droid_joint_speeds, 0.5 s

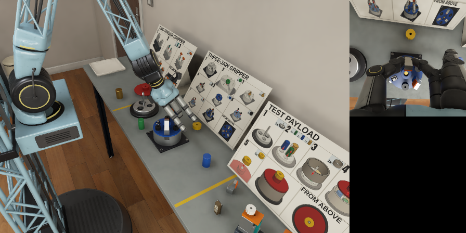R joints -4 17 -22 141 97 13 -27, 558 -119 127, 42 -1 -91, 9 -99 6, 11, tips 0 -17 175, 30 101 174, 0 17 177, -30 102 174. Torso joints 537. Camera 153 -910 784, 36 71 -61, 89 -45 0

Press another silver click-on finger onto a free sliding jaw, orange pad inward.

[-0.04, 0.06, -0.06, 0.03, 0.29, 0.06, -0.29, 1.00, 0.000, 0.000, 0.000, 0.000, 0.000, 0.000, 0.000, 0.000, 0.000, 0.000, 0.000, 0.000, 0.000]
